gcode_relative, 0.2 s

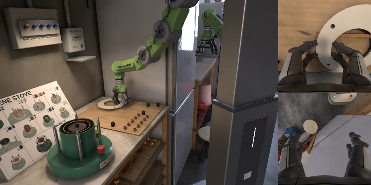R 466 -295 318, 0 0 -100, 0 100 0, 126, tips 18 -74 147, 18 74 147, -18 74 147, -18 -74 147. L 558 335 23, 0 0 -100, 76 66 0, 36, tips 18 26 146, 18 -26 146, -18 -26 146, -18 26 146. Base. Camera -659 726 542, 87 -37 -33, -41 -91 -4

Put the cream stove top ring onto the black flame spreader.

T2 G91 G1 X0.1 Y0.2 Z3.5 A0.0 B0.0 C0.0 S21.0
